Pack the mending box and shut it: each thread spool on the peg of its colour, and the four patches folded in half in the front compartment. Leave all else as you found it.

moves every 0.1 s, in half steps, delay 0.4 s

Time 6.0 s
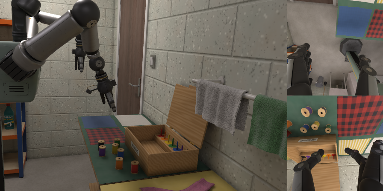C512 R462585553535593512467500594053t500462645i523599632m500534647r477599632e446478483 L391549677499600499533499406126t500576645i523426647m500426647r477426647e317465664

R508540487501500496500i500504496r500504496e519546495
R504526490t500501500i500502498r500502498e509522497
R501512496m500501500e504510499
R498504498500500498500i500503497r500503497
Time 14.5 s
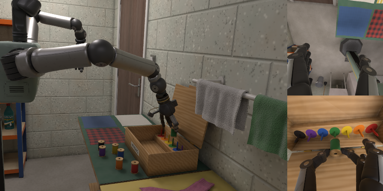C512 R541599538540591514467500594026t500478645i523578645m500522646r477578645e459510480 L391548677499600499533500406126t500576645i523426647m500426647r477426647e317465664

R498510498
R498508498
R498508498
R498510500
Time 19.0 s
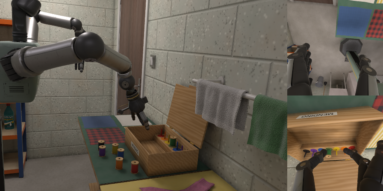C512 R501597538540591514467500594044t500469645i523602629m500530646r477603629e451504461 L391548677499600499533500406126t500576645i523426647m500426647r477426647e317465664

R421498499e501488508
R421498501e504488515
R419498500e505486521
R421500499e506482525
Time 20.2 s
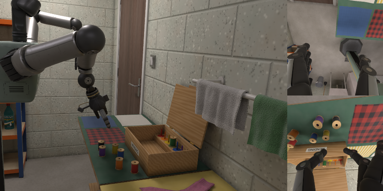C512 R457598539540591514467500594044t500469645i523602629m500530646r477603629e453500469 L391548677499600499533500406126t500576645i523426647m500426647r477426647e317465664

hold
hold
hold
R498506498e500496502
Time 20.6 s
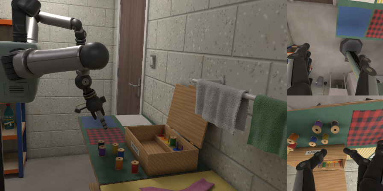C512 R455599539540591514467500594044t500469645i523602629m500530646r477603629e456514467 L392548677499600499533500406126t500576645i523426647m500426647r477426647e317464664

R496514497e501494506
R496522499e502494511
R494532501e504494513
R492542501e507500519
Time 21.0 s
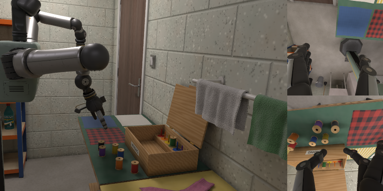C512 R455599539540591514467500594044t500469645i523602629m500530646r477603629e456513467 L391549677499600499533500406126t500576645i523426647m500426647r477426647e317464664

R492548501e508504522
R490552498e508510522
R490552498e509522520
R492546497
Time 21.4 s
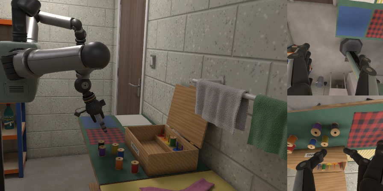C512 R454605539540591514467500594044t500469645i523602629m500530646r477603629e457512471 L391549677499600499533500406126t500576645i523426647m500426647r477426647e317465664

R492538497
R493526495
R494516497
hold
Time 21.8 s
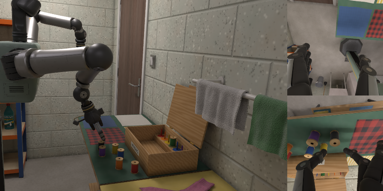C512 R453616539540591514467500594044t500469645i523602629m500530646r477603629e459516476 L391548677499600499533500406126t500576645i523426647m500426647r477426647e317465664

hold
hold
R498500498t500503500m500497500
Rt500505500m500495500
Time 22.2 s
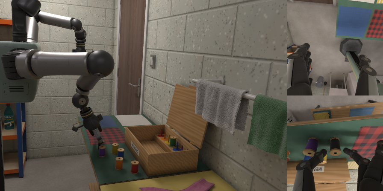C512 R452622539540591514467500594044t500469645i523602629m500530646r477603629e460520476 L391548677499600499533500406126t500576645i523426647m500426647r477426647e317465664

hold
Rt500505500m500495500
Rt500505500m500496500
Rt500505500m500496500
Rt500505500m500496500
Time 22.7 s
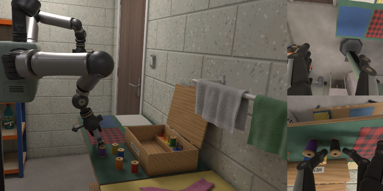C512 R452622539540591514467500594036t500472645i523602629m500526646r477603629e460520476 L391548677499600499533500406126t500576645i523426647m500426647r477426647e317465664

Rt500502500m500501500
Rt500502499m500495498r500499501
Rt500505498i500495504m500490497r500497503
Rt500507498i500494505m500486496r500493506
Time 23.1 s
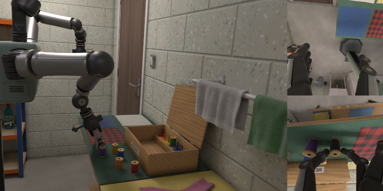C512 R452622539540591514467500594029t500477645i523602629m500523647r477603629e460520476 L391548677499600499533500406126t500576645i523426647m500426647r477426647e317465664

Rt500508498i500494505r500492506
Ri500494505r500493506
Ri500493505r500494505
Ri500493505r500493504
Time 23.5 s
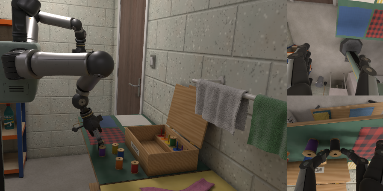C512 R452622539540591514467500594026t500477645i523599632m500521646r477600632e460520476 L391548677499600499533500406126t500576645i523426647m500426647r477426647e317465664

Ri500493504
Ri500493504r500498502
R498494500i500493504
R498484500i500493504
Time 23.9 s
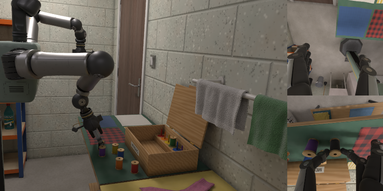C512 R452622539540591514467500594026t500477645i523591638m500521646r477591638e460520476 L391548677499600499533500406126t500576645i523426647m500426647r477426647e317465664

R498470500i500493503r500501499
R500458498r500498501
R502444498500502500500
R507432497t500508497i500499501r500496502e486440485
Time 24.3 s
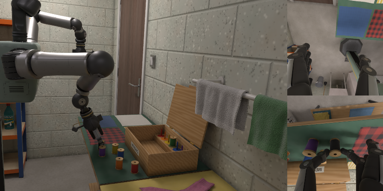C512 R452621539540591514467500594026t500477645i523583643m500521646r477588641e460519476 L391548677499600499533500406126t500576645i523426647m500426647r477426647e317465664

R519430493e477426468
R539442486e471446446
R554456479r500496502e469476432
R563462474e469494430
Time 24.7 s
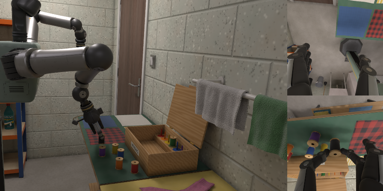C512 R452609539540591514467500594026t500477645i523578645m500521646r477586642e458510474 L391548677499600499533500406126t500576645i523426647m500426647r477426647e317464664

R565468475e473502434
R567470475e475504447
R569474475t500508498r500498501e480514454
R570478473
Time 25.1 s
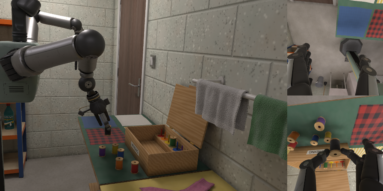C512 R463599535540591514467500595026t500478644i523578645m500521646r477582644e451503461 L391548677499600499533499406126t500576645i523426647m500426647r477426647e317465664

R568486473
R569492475
R571500476
R573502474
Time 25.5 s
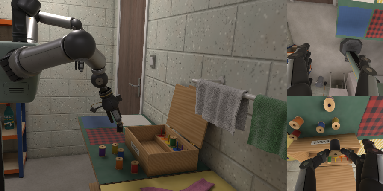C512 R478594530539591514467500594026t500478644i523578645m500521646r477580645e446505450 L391548677499600499533500406126t500576645i523426647m500426647r477426647e317465664

R571504474
R571504476
R571504476e505504505
R569504475e508500512
